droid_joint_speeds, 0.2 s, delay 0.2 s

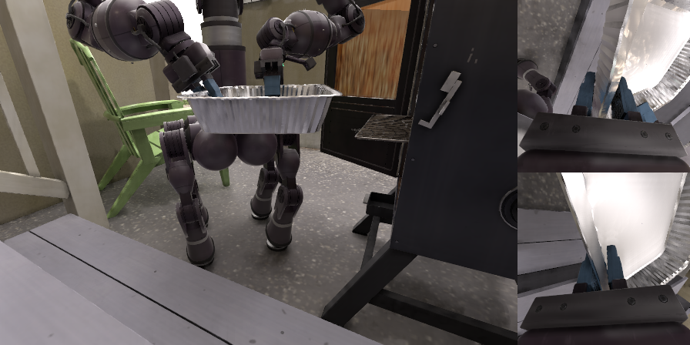R joints 13 23 -31 99 40 -63 55, 472 -96 669, 19 49 -85, 35 78 53, 13. L joints 17 31 -62 111 -7 -66 -38, 388 65 668, 50 -17 -85, 78 -35 53, 26. Torso joints 220. Camera 1030 -156 715, -90 25 -36, 28 96 -3

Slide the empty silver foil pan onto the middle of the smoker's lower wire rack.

[0.00, 0.00, 0.00, 0.00, 0.00, 0.00, 0.00, 1.00, 0.00, 0.00, 0.00, 0.00, 0.00, 0.00, 0.00, 1.00, 0.000]
